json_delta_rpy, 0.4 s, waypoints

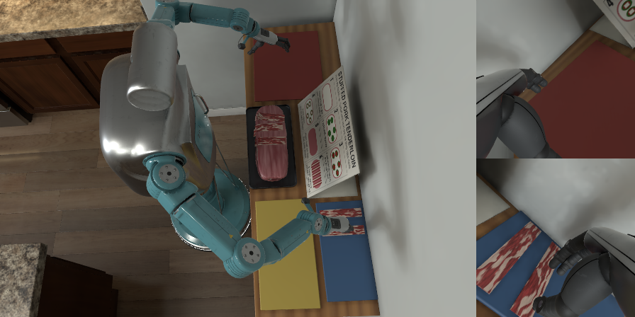R 536 -346 916, 0 0 -100, 100 -7 0, 46, tips 15 16 124, 21 77 125, 4 77 125. L 405 411 983, 0 0 -100, -100 7 0, 96, tips 15 33 110, 21 -125 110, 4 -127 111. Base. Camera 288 -636 2367, -4 39 -92, 99 -11 -9

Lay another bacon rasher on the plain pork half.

{"right": {"position": {"x": -0.4, "y": -1.4, "z": -33.7}, "rotation": {"roll": 0.0, "pitch": 0.0, "yaw": -0.3}, "grip": 0.48, "thumb": {"thumb_x": 0.2, "thumb_y": 0.1, "thumb_z": 0.0}, "index": {"index_x": 0.0, "index_y": -0.2, "index_z": 0.0}, "middle": {"middle_x": 0.0, "middle_y": 0.1, "middle_z": 0.0}}, "left": {"position": {"x": 0.1, "y": 0.0, "z": -0.1}, "thumb": {"thumb_x": -0.2, "thumb_y": 0.0, "thumb_z": 0.0}, "index": {"index_x": 0.7, "index_y": 0.2, "index_z": 0.2}, "middle": {"middle_x": 0.1, "middle_y": 0.9, "middle_z": -0.2}}, "base": {"forward": -0.1, "left": -0.2, "turn_left": 0.0}}
